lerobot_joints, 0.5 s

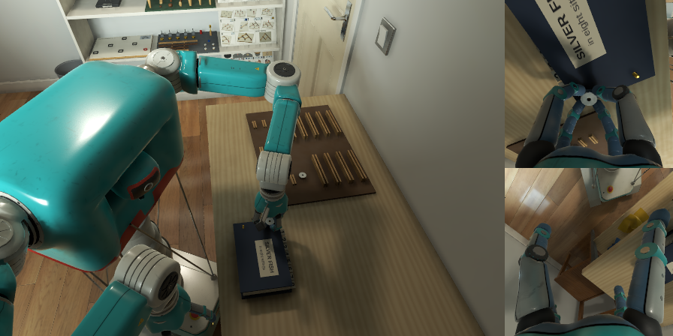R joints 67 68 -53 137 94 -97 54, 321 -241 900, -1 -2 -100, 88 48 -2, 126, tips 0 -72 123, 94 0 111, 0 72 123, -95 0 110. L joints 82 38 -76 105 84 -85 128, 414 89 823, -1 0 -100, -70 -71 0, 20, tips 0 16 123, 16 0 123, 0 -17 123, -17 0 123. Torso joints 362. Base. Camera 526 -369 1549, -22 64 -74, 94 33 0
{"right_j1.pos": 67.5, "right_j2.pos": 68.5, "right_j3.pos": -52.8, "right_j4.pos": 137.1, "right_j5.pos": 93.8, "right_j6.pos": -96.7, "right_j7.pos": 53.8, "right_grip.pos": 100, "right_thumb_x.pos": 0.0, "right_thumb_y.pos": -72.4, "right_thumb_z.pos": 123.4, "right_index_x.pos": 93.6, "right_index_y.pos": 0.0, "right_index_z.pos": 110.9, "right_middle_x.pos": 0.0, "right_middle_y.pos": 72.4, "right_middle_z.pos": 123.4, "right_ring_x.pos": -95.2, "right_ring_y.pos": 0.0, "right_ring_z.pos": 109.5, "left_j1.pos": 81.6, "left_j2.pos": 38.1, "left_j3.pos": -76.4, "left_j4.pos": 105.0, "left_j5.pos": 84.2, "left_j6.pos": -84.7, "left_j7.pos": 128.5, "left_grip.pos": 16, "left_thumb_x.pos": 0.0, "left_thumb_y.pos": 16.3, "left_thumb_z.pos": 123.0, "left_index_x.pos": 16.4, "left_index_y.pos": 0.0, "left_index_z.pos": 123.2, "left_middle_x.pos": 0.0, "left_middle_y.pos": -17.4, "left_middle_z.pos": 123.3, "left_ring_x.pos": -17.4, "left_ring_y.pos": 0.0, "left_ring_z.pos": 123.5, "t1.pos": 362.4, "forward.pos": 0.0, "left.pos": 0.0, "turn_left.pos": 0.0}

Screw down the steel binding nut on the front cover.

{"right_j1.pos": 67.7, "right_j2.pos": 68.6, "right_j3.pos": -52.6, "right_j4.pos": 137.1, "right_j5.pos": 94.1, "right_j6.pos": -96.8, "right_j7.pos": 53.8, "right_grip.pos": 100, "right_thumb_x.pos": 0.0, "right_thumb_y.pos": -71.4, "right_thumb_z.pos": 123.4, "right_index_x.pos": 96.2, "right_index_y.pos": 0.0, "right_index_z.pos": 108.2, "right_middle_x.pos": 0.0, "right_middle_y.pos": 71.9, "right_middle_z.pos": 123.6, "right_ring_x.pos": -97.0, "right_ring_y.pos": 0.0, "right_ring_z.pos": 107.7, "left_j1.pos": 83.9, "left_j2.pos": 38.8, "left_j3.pos": -78.8, "left_j4.pos": 105.2, "left_j5.pos": 85.7, "left_j6.pos": -82.5, "left_j7.pos": 61.0, "left_grip.pos": 3, "left_thumb_x.pos": 0.0, "left_thumb_y.pos": 3.7, "left_thumb_z.pos": 116.9, "left_index_x.pos": 0.7, "left_index_y.pos": 0.0, "left_index_z.pos": 114.6, "left_middle_x.pos": 0.0, "left_middle_y.pos": -2.9, "left_middle_z.pos": 114.7, "left_ring_x.pos": 0.3, "left_ring_y.pos": 0.0, "left_ring_z.pos": 114.1, "t1.pos": 360.7, "forward.pos": -0.1, "left.pos": 0.1, "turn_left.pos": 0.0}
